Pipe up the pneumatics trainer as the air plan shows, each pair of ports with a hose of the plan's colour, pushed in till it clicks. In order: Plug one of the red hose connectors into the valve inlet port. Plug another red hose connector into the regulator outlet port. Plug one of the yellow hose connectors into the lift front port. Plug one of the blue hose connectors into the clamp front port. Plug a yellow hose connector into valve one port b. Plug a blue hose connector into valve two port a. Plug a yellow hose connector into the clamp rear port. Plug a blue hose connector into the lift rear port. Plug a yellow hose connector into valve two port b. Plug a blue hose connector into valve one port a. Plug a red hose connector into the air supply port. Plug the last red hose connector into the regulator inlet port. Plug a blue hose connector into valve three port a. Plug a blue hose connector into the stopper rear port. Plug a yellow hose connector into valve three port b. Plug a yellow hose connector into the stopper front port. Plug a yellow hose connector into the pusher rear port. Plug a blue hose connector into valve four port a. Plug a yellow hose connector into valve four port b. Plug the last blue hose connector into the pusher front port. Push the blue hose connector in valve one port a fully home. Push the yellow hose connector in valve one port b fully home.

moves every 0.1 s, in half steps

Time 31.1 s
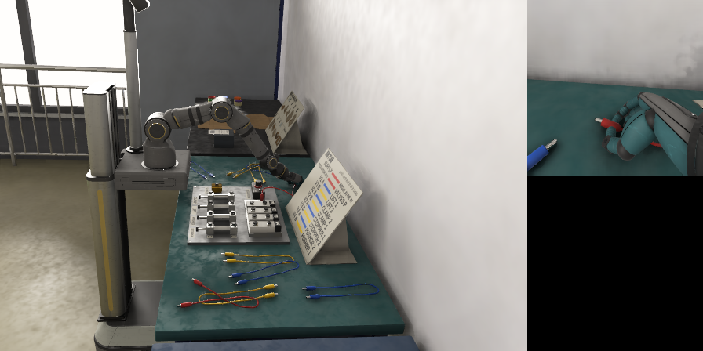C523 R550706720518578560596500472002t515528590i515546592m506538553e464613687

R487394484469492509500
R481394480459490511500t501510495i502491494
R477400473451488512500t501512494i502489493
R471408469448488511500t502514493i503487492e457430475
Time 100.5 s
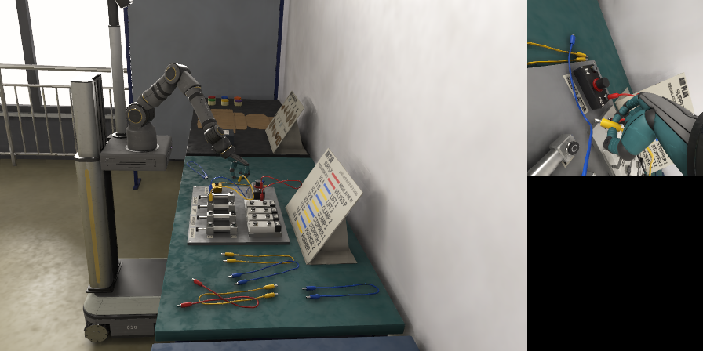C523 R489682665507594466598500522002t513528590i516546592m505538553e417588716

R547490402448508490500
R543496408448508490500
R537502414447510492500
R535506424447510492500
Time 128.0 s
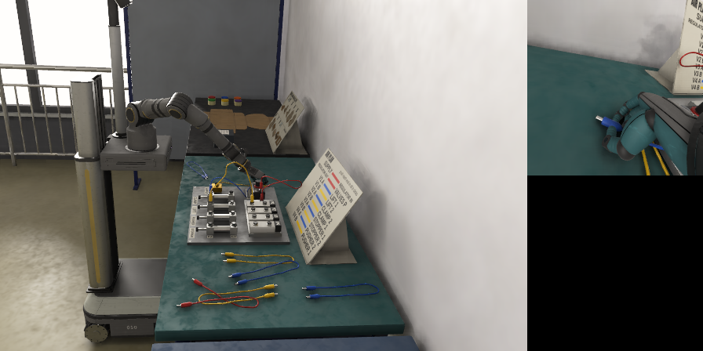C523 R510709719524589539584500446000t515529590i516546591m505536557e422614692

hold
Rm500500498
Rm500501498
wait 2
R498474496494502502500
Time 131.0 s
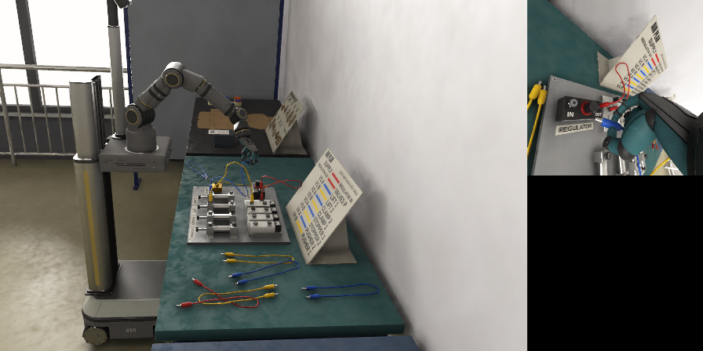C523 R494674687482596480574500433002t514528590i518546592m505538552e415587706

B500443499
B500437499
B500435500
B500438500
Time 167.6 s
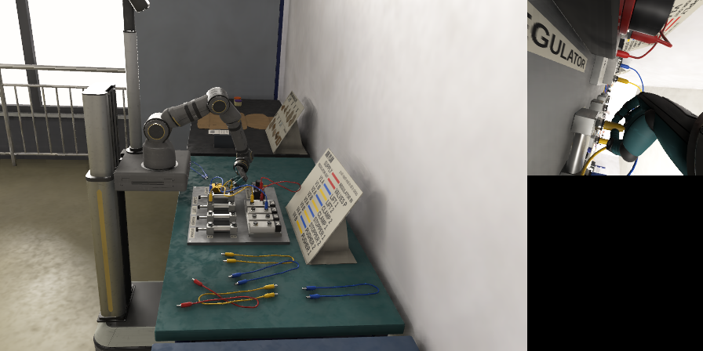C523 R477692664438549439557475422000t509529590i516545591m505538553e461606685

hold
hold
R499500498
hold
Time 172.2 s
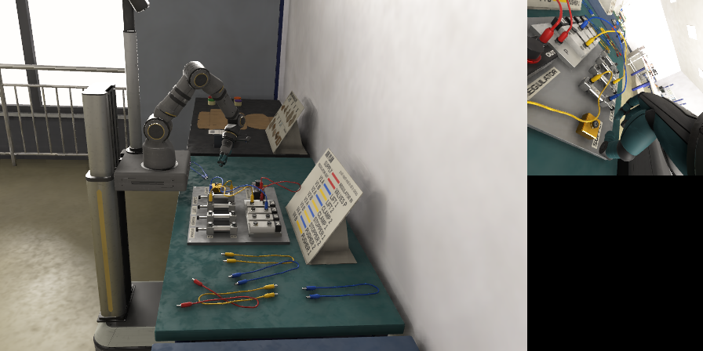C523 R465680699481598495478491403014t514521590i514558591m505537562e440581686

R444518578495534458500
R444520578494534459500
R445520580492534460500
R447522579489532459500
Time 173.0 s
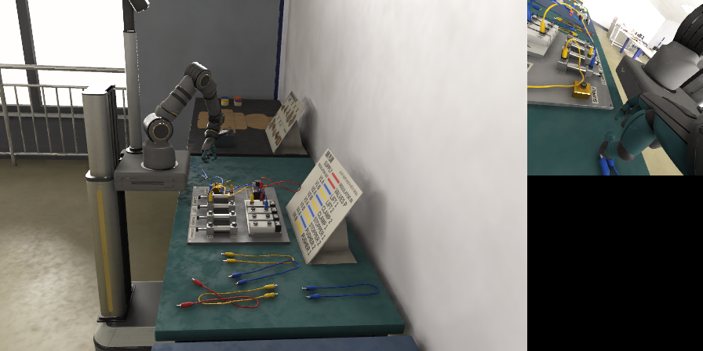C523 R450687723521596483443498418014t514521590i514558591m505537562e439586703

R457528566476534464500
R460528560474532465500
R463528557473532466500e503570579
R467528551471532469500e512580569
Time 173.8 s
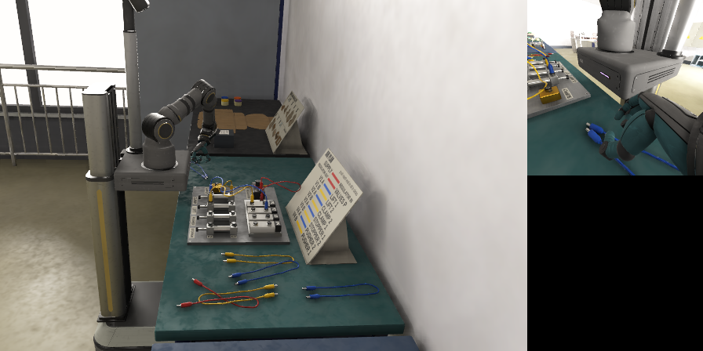C523 R440695739538575446419500442014t514521590i514558591m505537562e442608724

R491522515479518487500
R497516508487512490500
R499510503
hold
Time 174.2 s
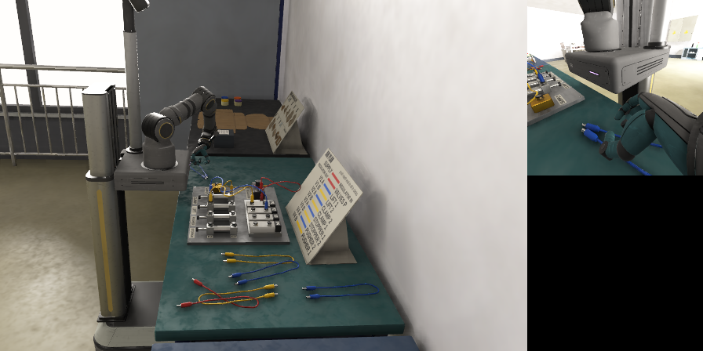C523 R439697740538567436414500449014t514521590i514558591m505537562e441615728

hold
hold
R509498496509504501500t500497500i500503500e516492482
R519498494520508500500t499491501i499509500e531482465
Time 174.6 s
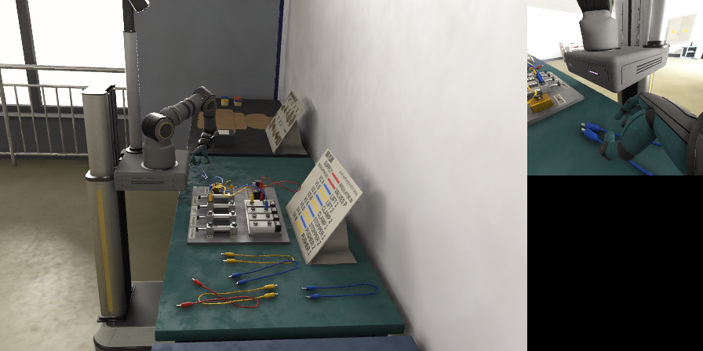C523 R439698740538568437414501450016t514520590i514559591m505537562e441615728

R530496494532512499500t499487502i499514503e545468442
R537496491541514500500t499484508i499517509e548460429
R540494492545516498500t499485512i499514513e545454422
R540496492546518500500t500489510e541456417
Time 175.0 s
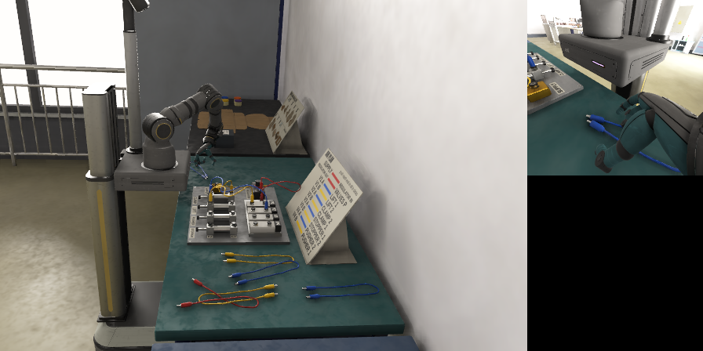C523 R444698740534580450410511458044t513502601i512579603m505537562e448609719

R537496491541516500500i500503504e538466421
R532498493537514500500t500498502e530472428
R525502493530510498500t500499501
R520508496522508500500
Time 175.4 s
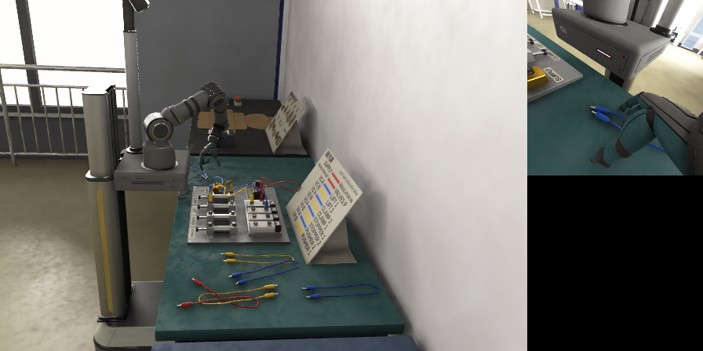C523 R449698739531588464407519467048t513498604i512580604m505537562e453605708

R512516497515506500500
R507522497
R504524494
R507524491
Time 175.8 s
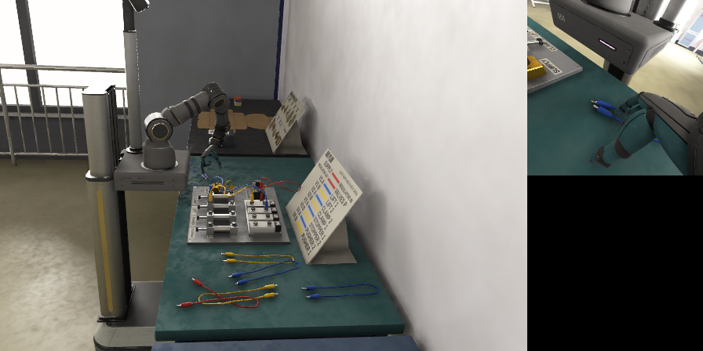C523 R450701739530589467407520470048t513498604i512580604m505537562e455605705

R512516482
R519510474
R525504472
R532500478
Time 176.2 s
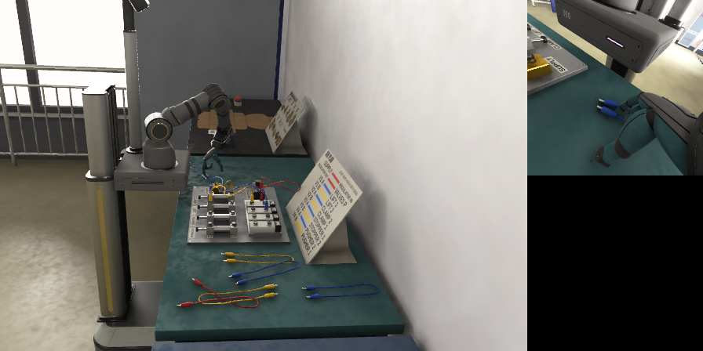C523 R453703736530590467407520470048t513498604i512580604m505537562e456605704

R538498488
R541498500
R532500504
hold
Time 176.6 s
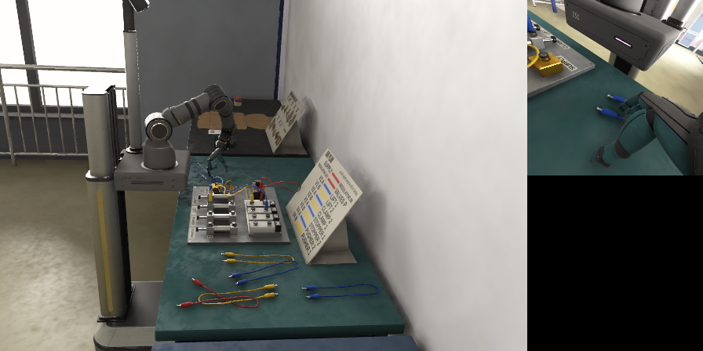C523 R458703735530590467407520470048t513498604i512581604m505537562e457606703

hold
hold
hold
hold
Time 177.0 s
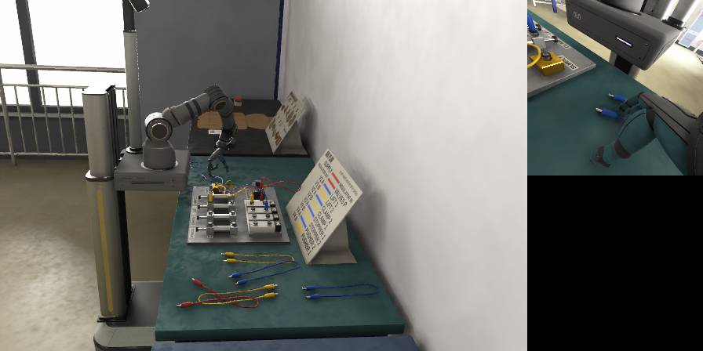C523 R459703736530590467407520470048t513498604i512581604m505537562e457607703

hold
R496480500496498500500t500501498i500498497
R488466503491496499500t500506494i500492490
R477466512480492500500t500512487i501488488
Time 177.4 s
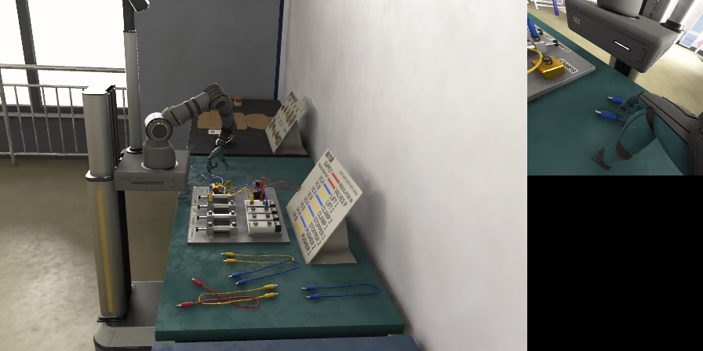C523 R458700736531589465407520469041t513502601i513574599m505537562e456606703

R467482520468488501500t500511488i501490490
R460496528457486501500t500510491i501490495
R457506531452484501500t500508497i500491499
R456506530452484501500t501511499i500495500
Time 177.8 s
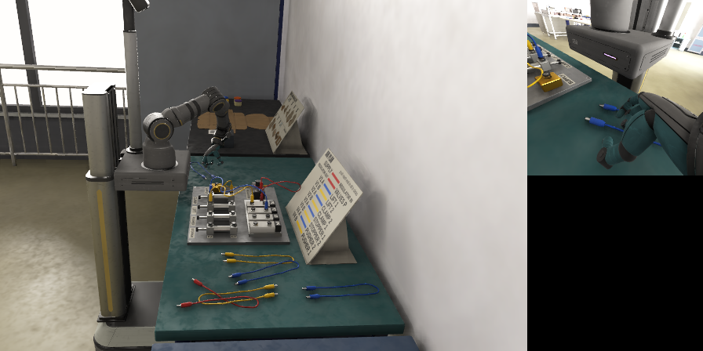C523 R452699740533580450410511459022t513514591i514562592m505537562e453611713

R460506528457484501500t501504500i501495500
R466506523463486500500i500496500
R473506518470490502500t500499500
R482504510480494500500t500501500
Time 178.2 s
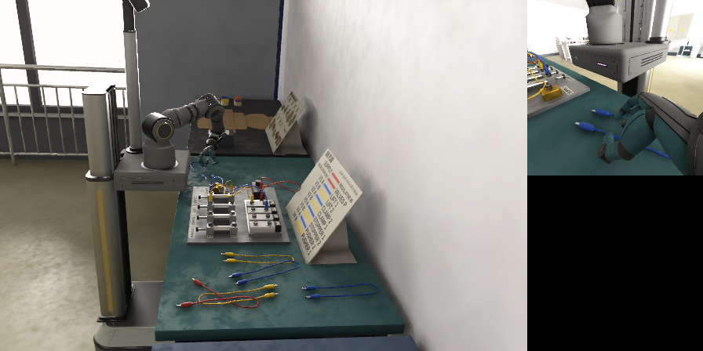C523 R447700743536569437413502451017t514518591i514557592m505537562e448621724

R491502504489496500500t500504500
Rt500503499i501496498
R499498498t500502500i500500499
Rt500501500i500501500
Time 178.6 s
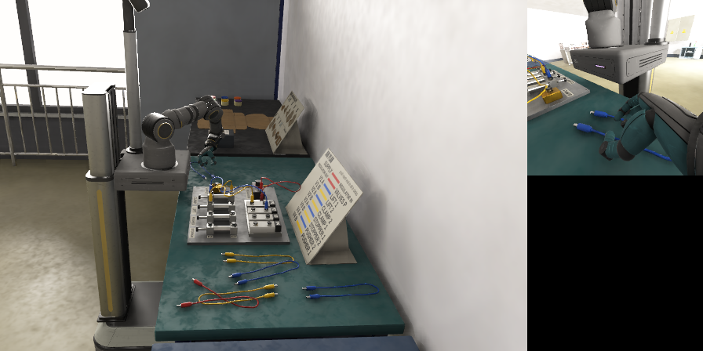C523 R446700743537567436413500450013t514521590i515556591m505537562e447624726

hold
R502500495
R512506477
R523514458
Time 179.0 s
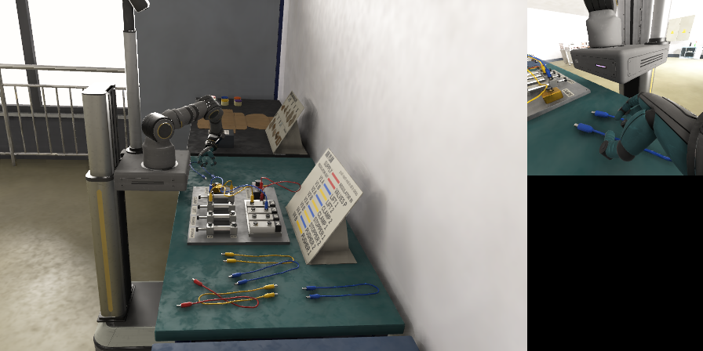C523 R447700742537567436413500450013t514522591i514557591m505537562e447623726

R533520440
R535522435501498502500
R531524441
R523526453
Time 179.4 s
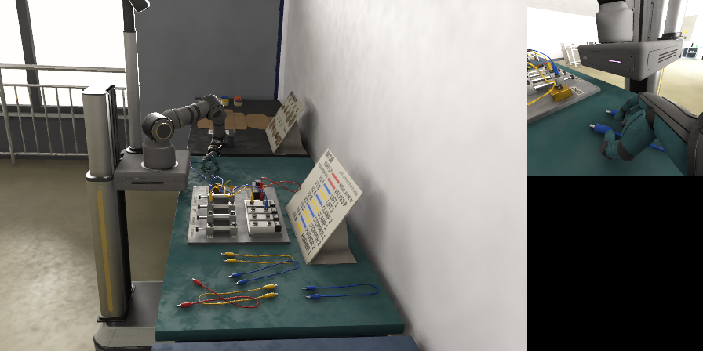C523 R452704733537567436414500449013t514522590i514557591m505537562e451622722

R515528470
R511530480
R506524489
hold
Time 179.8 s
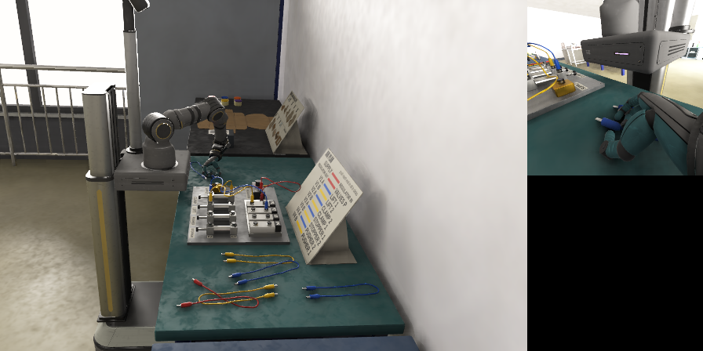C523 R453708730537567436414500449013t514522590i514557591m505537562e452623720

hold
hold
hold
hold
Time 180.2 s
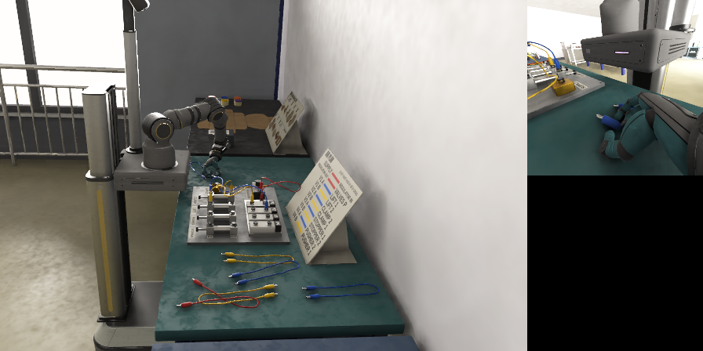C523 R453709730537567436414500449013t515522590i514557591m505537562e452624720

hold
Rm499500501
hold
hold
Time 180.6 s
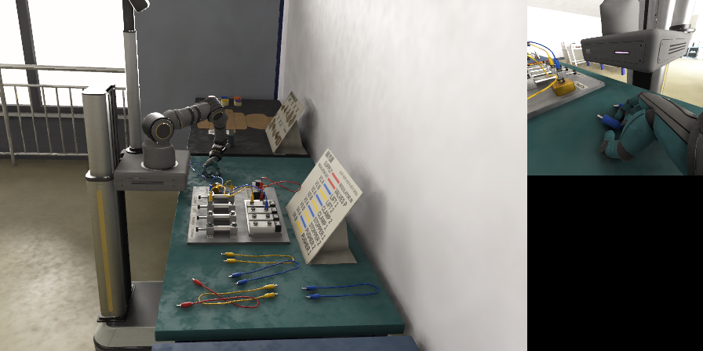C523 R453709730537567436414500449013t515522590i514557591m505537562e452624720

Rt500502500i500498500
Rt500505500i500495500
Rm501500500
Ri501495500
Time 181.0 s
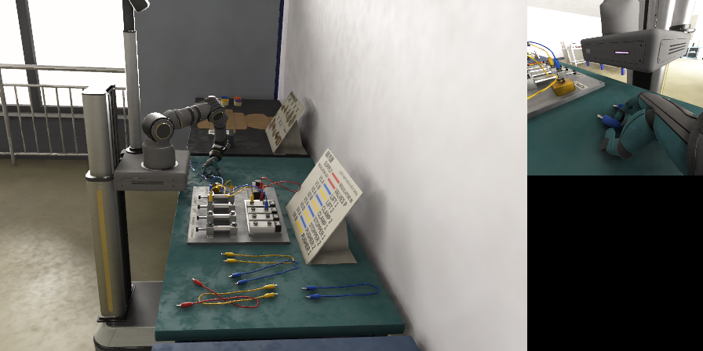C523 R453709730537567436414500449007t515526590i515554591m505536562e452624720

Ri501495500
Ri501495500
Rt500502500i499500500
Ri499502500
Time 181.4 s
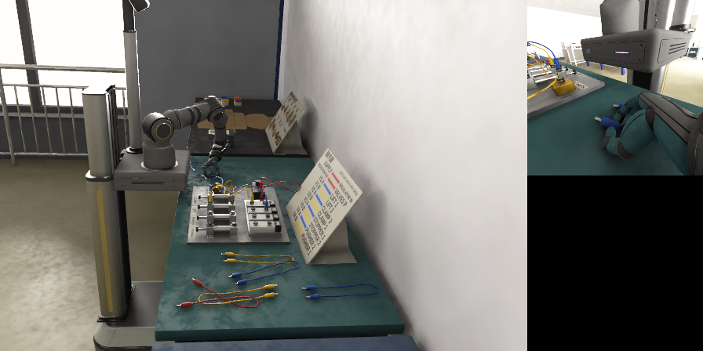C523 R453709730537567436414500449004t515527590i515550591m506537562e452624720

Rt499503500
Rt500501500
Rt500506497i501493497
Rt501513493i503486493m500500497
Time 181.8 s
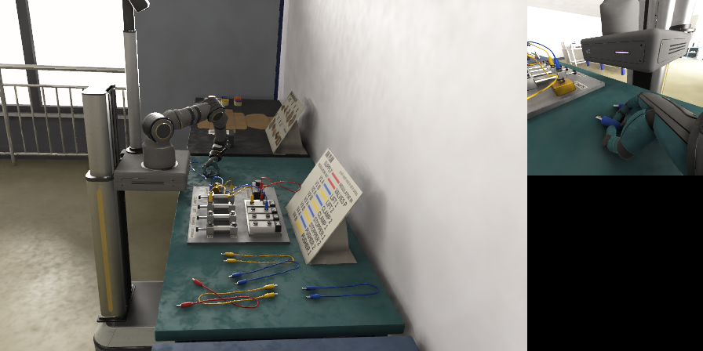C523 R453709730537567436414500449001t515529590i515550591m506537562e452624720

Rt502518489i504482489
hold
Rt502516491i503485491m500500497
Rt501512494i502488494
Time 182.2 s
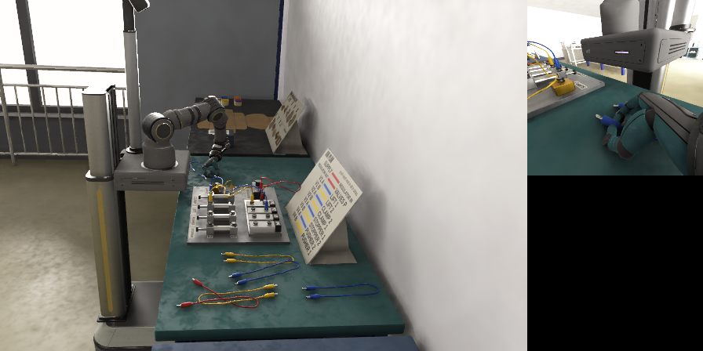C523 R453709730537567436414500449000t515530590i516548591m506537558e452624720

hold
Rt501513493m500500497
Rt501514492i501486492
Rt501510495i500490495
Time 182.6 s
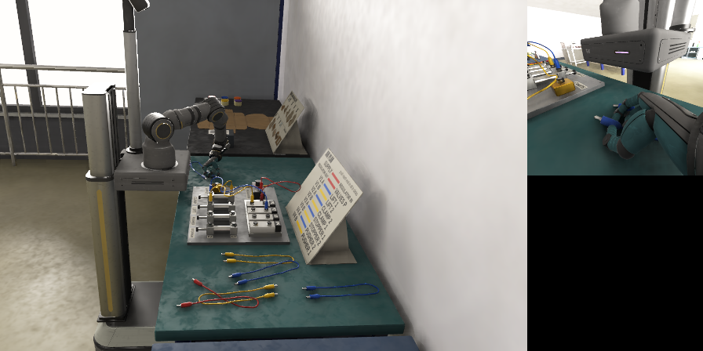C523 R453709730537567436414500449000t515530590i517548591m506537555e452624720

R501494497t501509495m500500498
R501468493503498501500t501511494i501489494
R503438488505496502500m500501498
R505412476514486507500t501509496i500491496
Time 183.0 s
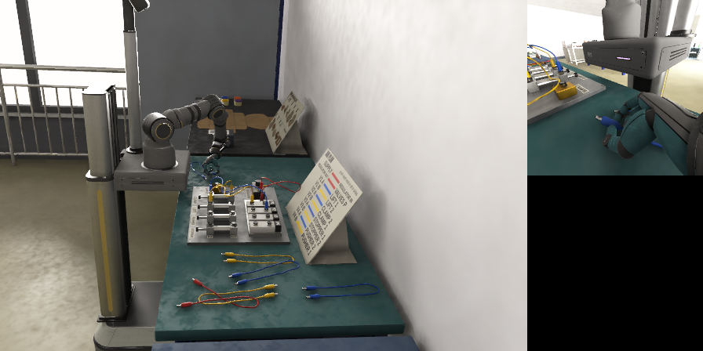C523 R453704729538569438415500448000t515530590i515548591m506538553e452620719

R507404466521478515500
R509406455526470521500t501510495i502490495
R512414447530466524500t501512494i502489493
R515420439528464525500t501514492i502487491
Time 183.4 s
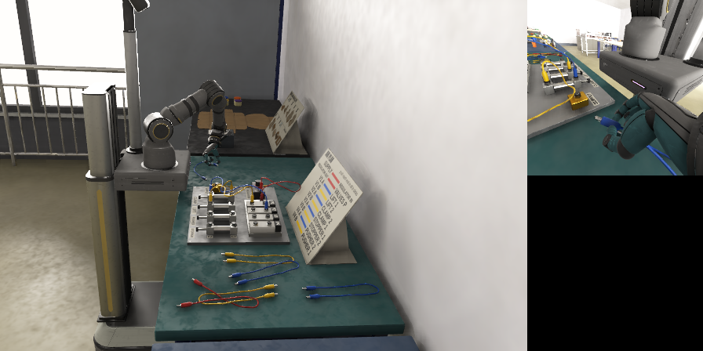C523 R455690724538580455424500435001t515530590i516548592m506538553e452603708

R519426431529464527500t502515491i502485490
R520432424527464528500t503517489i503484489
R522438419526464530500t503519488i503483488
R524444414524464531500t502517490i503484490
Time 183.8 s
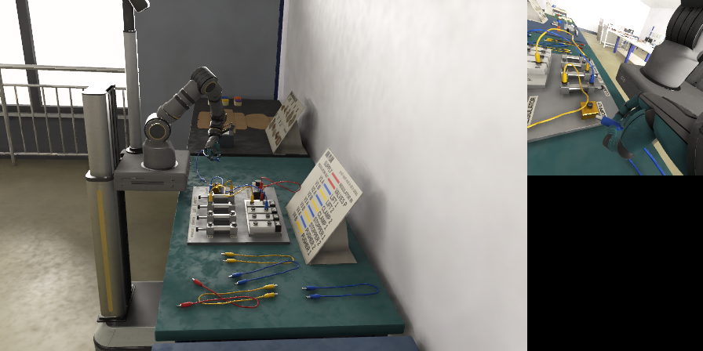C523 R458680713533591475438501422000t515530590i515548591m506538553e446588692

R527448410523464534500t502515491i503486491
R527454406519464535500t502517490i503484490
R528458401518464536500t502515491i503486491
R529464401518464536500t502514492
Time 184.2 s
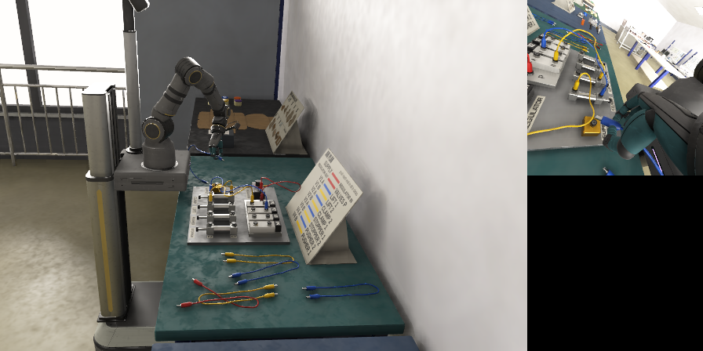C523 R462673699518598491454500411000t515530590i516548591m506538553e434577679

R529468399516464537500t501511494i502489494
R530474398514464538500i502490494e437476475
R530480398512462538500t501509495i502492495e456486478
R531484400510462539500e477496473
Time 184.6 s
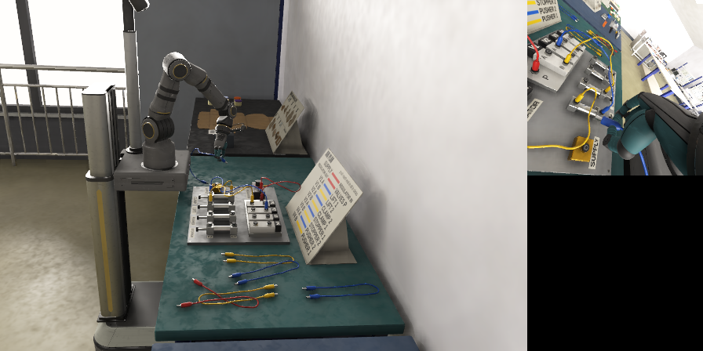C523 R465670686502600500469500405001t515530590i516548591m506538553e423572675

R531490400509462537500
R530494402508464538500
R531500404506464539500i501491495
R530506407502464540500t501512494i501489494
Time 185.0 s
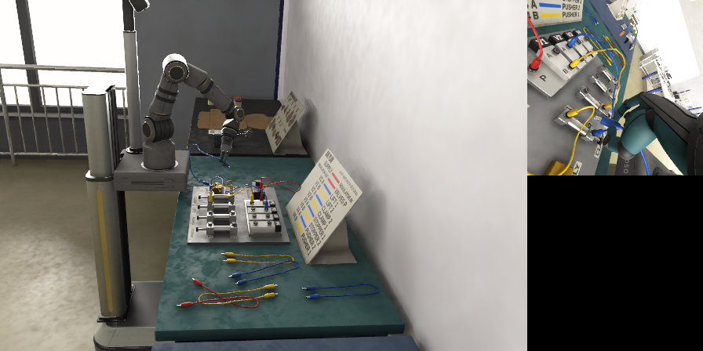C523 R470668670479598503490501400001t515530590i517548591m506538553e423573669

R529512409500464541500t501514492i501487492
R528518417498464540500t501515491i501486491
R527522421498464540500t502517490i502484490
R526528428495462539500t503519488i503483488
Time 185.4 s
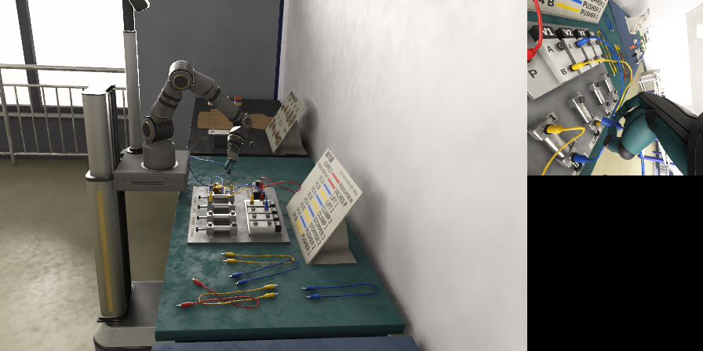C523 R473671657458591496509500400000t514530590i516548591m506538553e430578661

R524532433495462539500
R521536441492462538500
R517542449490464539500
R515546459487466536500
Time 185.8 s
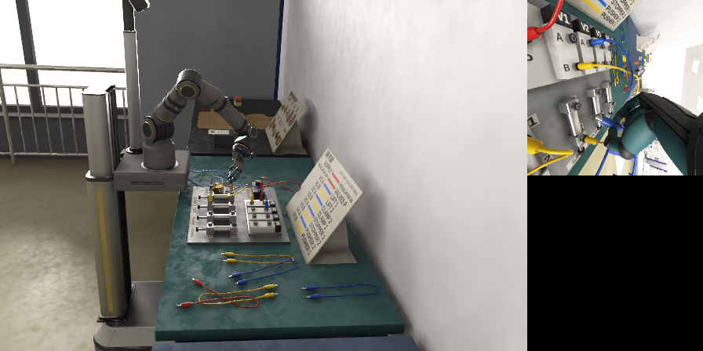C523 R476676647442580483529501404000t513530590i516548591m506538553e438585656

R512550467487470531500
R511554474490476524500
R507558482494484516500
R504544490t503516490i503485490
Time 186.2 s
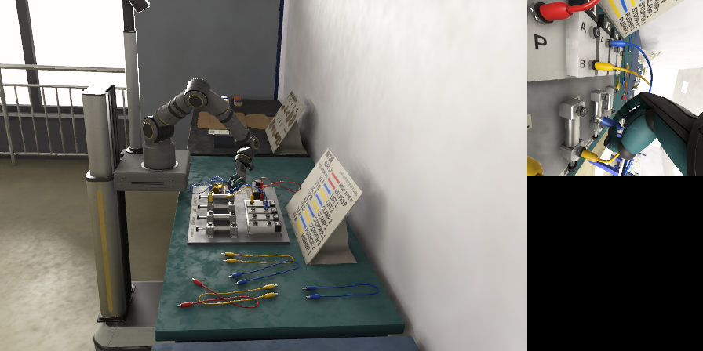C523 R477683643435571472539500408000t513530590i516548591m506538553e446592654

R502528495t503513493i503488493
Rt502508496i501492496m500500499
hold
hold
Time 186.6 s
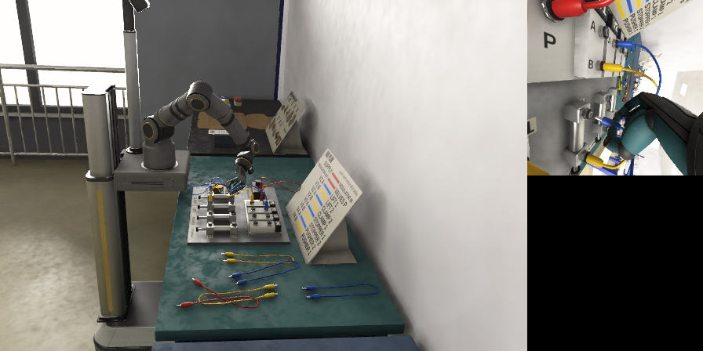C523 R477686642435570471541500409001t514530590i515548591m506538552e448595654

hold
hold
R502500499494500502500
R503500501488500507500
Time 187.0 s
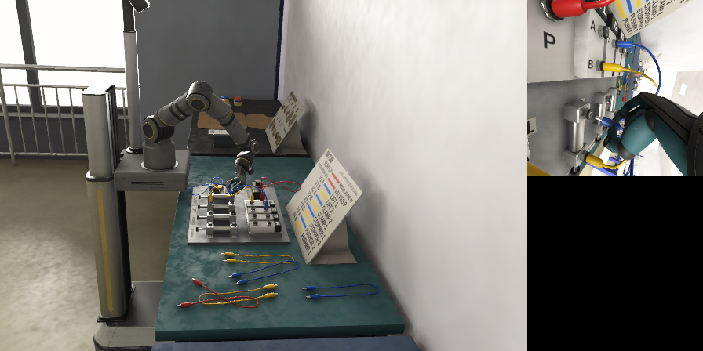C523 R477686642434569470541499409001t514529590i515548591m506538552e448595654

R503502501484502509500
R503502501482502510500
R503506501486502508500
R501506502488502507500
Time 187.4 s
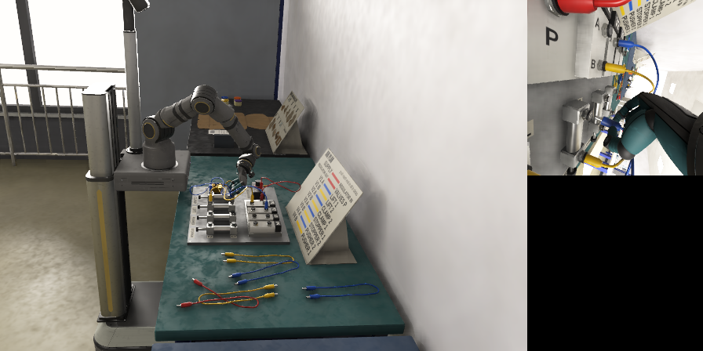C523 R478687642431563465540494409001t514529590i515548591m506538552e452598656

R500506500
hold
hold
hold
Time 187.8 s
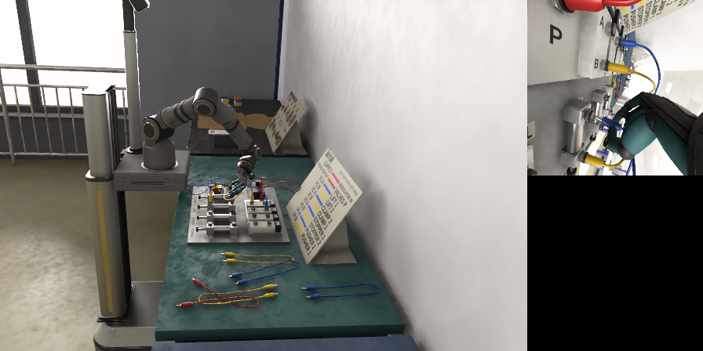C523 R477687642430561464540492409001t514529590i515548591m506538552e453600656

hold
hold
R500500500500502500500
R500502500500504500500
R500504500
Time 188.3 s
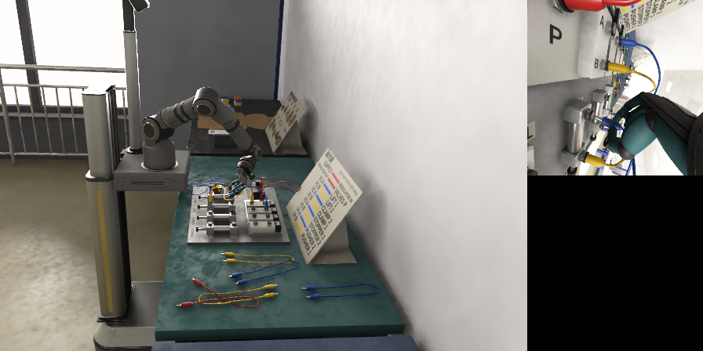C523 R477687642429561465539492408001t514529590i515548591m506538552e453600656

R502506499
R502506499
R502506499
R500506500
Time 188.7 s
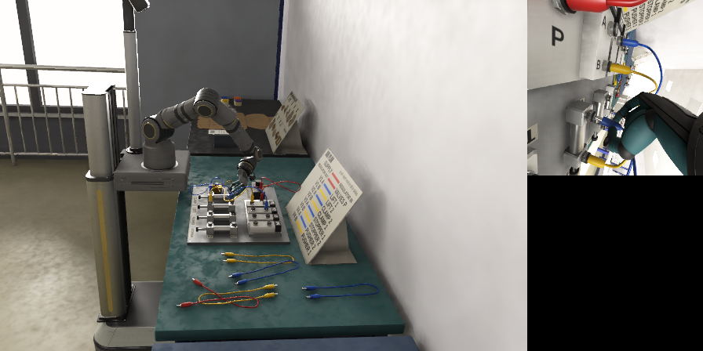C523 R478688642429561465538492408001t514529590i515548591m506538552e454601656

hold
R500504500
R500504500
hold
